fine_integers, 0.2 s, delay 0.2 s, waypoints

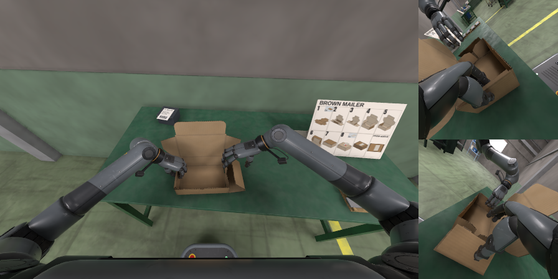R 451 -120 131, -1 20 -98, -4 98 20, 88, tips 17 -5 124, 28 100 125, 6 99 125, -17 97 121. L 436 149 59, 0 0 -100, -1 100 0, 3, tips 17 -37 123, 24 -57 124, 6 -57 124, -14 -57 120. Base. Head 0 49. Camera 127 -1 667, 66 0 -75, 0 -100 0
45107,-12014,13095,562,-31190,-3201,8776,1670,-491,12400,2843,9978,12482,560,9892,12496,-1707,9696,12132,43551,14928,5858,192,-31406,-22,338,1701,-3706,12275,2438,-5682,12424,560,-5706,12424,-1350,-5711,11972,0,0,0,-16,8522

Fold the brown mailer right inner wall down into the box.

45104,-14014,11095,556,-30584,-6547,9600,1673,-1245,12234,2886,10609,12307,560,10728,12508,-1769,10672,12125,43550,15048,5094,108,-31332,-52,0,2051,-6333,11157,2327,-4149,11800,560,-4937,12108,-1347,-5482,11882,10,2,-10,-46,8537
